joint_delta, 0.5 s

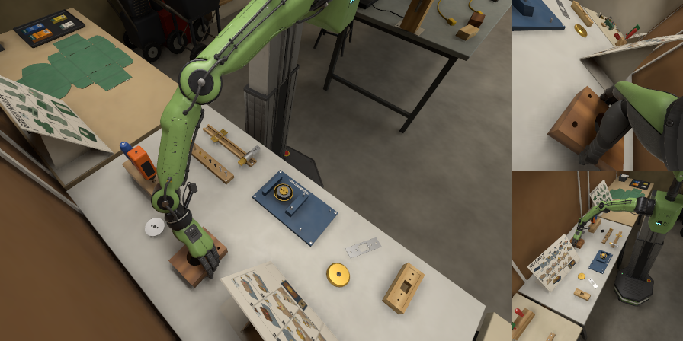R joints -46 62 40 36 58, 107 -712 36, -2 -20 -98, 100 -9 0, 96, tips 16 -12 122, 22 100 125, 4 99 125, -13 115 119. Torso joints 861. Base. Camera 355 -794 806, -31 45 -84, 82 57 1

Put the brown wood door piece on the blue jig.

R501500499500500487t502527506i500487502m499485500r500500500 B500500500
